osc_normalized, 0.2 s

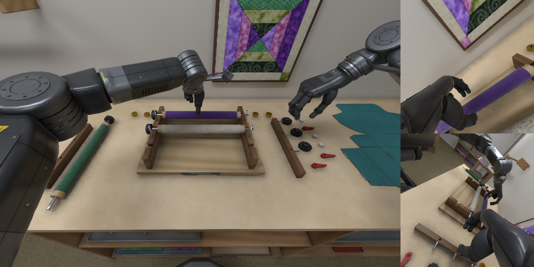R 536 -334 166, 0 0 -100, 1 100 0, 36, tips 15 21 124, 24 72 125, 6 73 125, -10 40 66, -21 39 59. L 654 6 107, -1 0 -100, -100 0 1, 47, tips 15 -16 124, 24 -78 125, 6 -78 125, -10 -40 66, -21 -39 60. Base. Head 0 36. Camera 154 -2 462, 71 0 -70, 0 -100 0

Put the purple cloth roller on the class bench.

[0.000, 0.000, 0.000, 0.000, 0.000, 0.000, 0.25, 0.000, 0.000, 0.000, 0.000, 0.000, 0.000, 0.000, 0.000, 0.000, 0.000, 0.000, 0.000, 0.000, 0.000, 0.000, 0.001, -0.002, -0.101, 0.000, 0.000, 0.000, 0.28, -0.001, -0.054, 0.000, 0.000, 0.051, 0.000, 0.000, 0.050, 0.000, 0.000, 0.000, 0.000, 0.000, 0.000, 0.000, 0.000, 0.000, 0.000, 0.000, 0.000]
